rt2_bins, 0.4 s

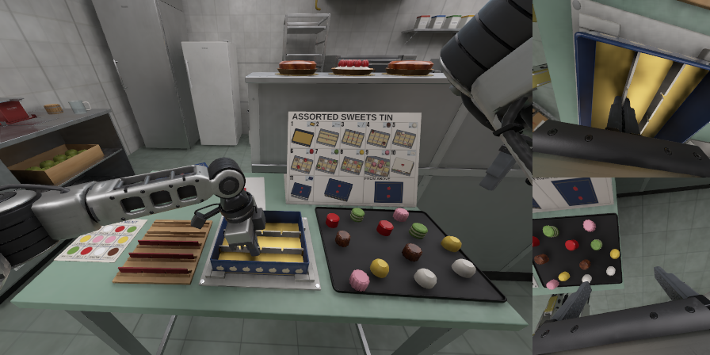R 382 -525 1070, 0 0 -100, 0 -100 0, 110. L 419 -10 884, -3 -22 -98, 99 -14 0, 2. Base. Camera 129 -9 1272, 84 -9 -54, -10 -99 0

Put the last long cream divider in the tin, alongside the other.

0 128 128 128 128 128 128 0 128 128 131 128 128 128 218 128 128 128
